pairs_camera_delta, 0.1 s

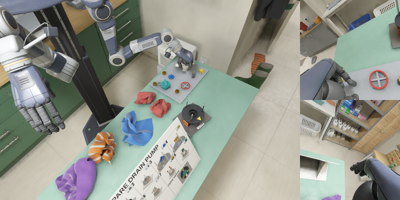R -264 27 539, 7 57 82, 44 72 -53, 96, tips 15 -12 123, 21 106 124, 4 106 125, -13 107 122, -28 104 102. L 209 -189 1158, 7 57 82, -96 -20 22, 11, tips 15 -28 125, 15 -65 126, 6 -43 74, -10 -40 66, -21 -39 60. Base. Camera 966, -7 -57 -82

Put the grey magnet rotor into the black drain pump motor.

R: position x=+1 y=+0 z=+0 | L: position x=+39 y=-10 z=-2 rotation rx=-0.1 ry=+0.0 rz=+0.0 grip=-1 thumb thumb_x=+0 thumb_y=+1 thumb_z=+0 index index_x=+0 index_y=+0 index_z=+0 middle middle_x=+0 middle_y=+0 middle_z=+0 ring ring_x=+0 ring_y=+0 ring_z=+0 little little_x=+0 little_y=+0 little_z=+0 | base forward=+0 left=+0 turn_left=+0.0
